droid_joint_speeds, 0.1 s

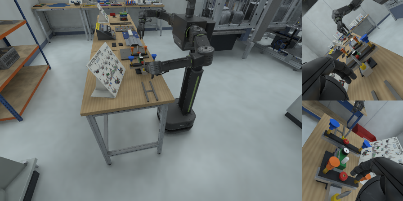R joints 79 85 -70 127 110 -63 -27, 389 -249 1122, 0 0 -100, 41 91 0, 74, tips 12 -4 105, 20 83 106, 5 82 106, -9 34 55, -18 33 50. L joints 82 77 -91 82 147 -81 -94, 445 354 1070, 0 -34 -94, -1 94 -34, 52, tips 13 -7 105, 20 -71 106, 6 -72 105, -9 -34 55, -18 -33 50. Torso joints 800. Base. Camera 655 1177 1595, -19 -71 -67, -97 24 2

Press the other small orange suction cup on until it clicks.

[-0.08, 0.34, 0.04, -0.45, 0.35, -0.22, -0.71, 0.00, 0.000, 0.000, 0.000, 0.009, 0.026, -0.008, 0.000, 0.000, 0.000, 0.000, 0.000, 0.000, 0.000, 0.000, 0.000, 0.00, 0.00, 0.00, 0.00, 0.00, 0.00, 0.00, 0.35, 0.000, 0.000, 0.000, 0.000, 0.000, 0.000, 0.000, 0.000, 0.000, 0.000, 0.000, 0.000, 0.000, 0.000, 0.000, 0.000, 0.000, 0.000, 0.00]
